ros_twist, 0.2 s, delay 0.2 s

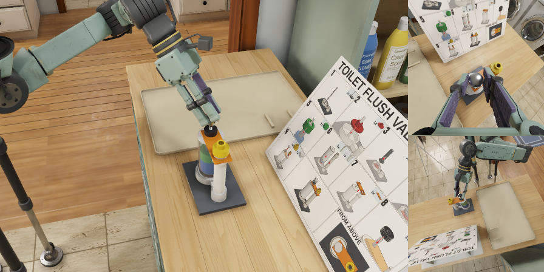R 694 -308 1059, 43 -45 -78, -56 -81 16, 30. Base. Camera 513 -931 1565, 19 72 -66, 97 -25 1

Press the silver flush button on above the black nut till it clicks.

twist: {linear: {x: -0.002, y: -0.004, z: -0.005}, angular: {x: 0.08, y: -0.07, z: 0.00}}
gripper: {position: 0.022}
cmd_vel: {linear: {x: 0.000, y: 0.000}, angular: {z: 0.00}}
